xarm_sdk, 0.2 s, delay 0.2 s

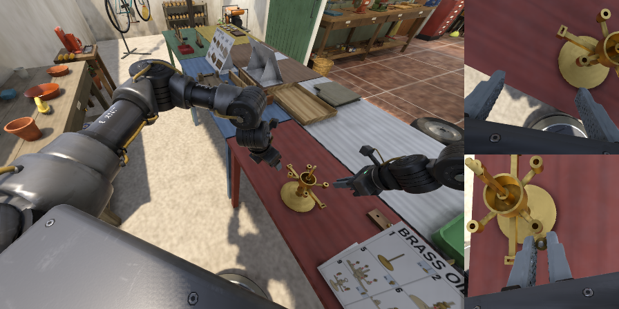R 558 -208 181, 28 42 -87, 83 -55 0, 14. L 548 45 213, 42 -25 -87, -51 -86 0, 84. Base. Camera 123 28 701, 62 24 -75, 36 -93 0
right.set_servo_cartesian([557.5, -208.3, 180.6, 179.9, -30.0, 56.6])
right.set_gripper_position(105)
left.set_servo_cartesian([547.8, 45.3, 212.8, -180.0, -29.3, -30.9])
left.set_gripper_position(648)
base.move(0.0, 0.0, 0.0)

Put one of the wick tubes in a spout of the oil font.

right.set_servo_cartesian([561.4, -198.0, 181.4, 179.9, -30.0, 56.6])
right.set_gripper_position(0)
left.set_servo_cartesian([547.8, 45.4, 212.8, -180.0, -29.3, -30.9])
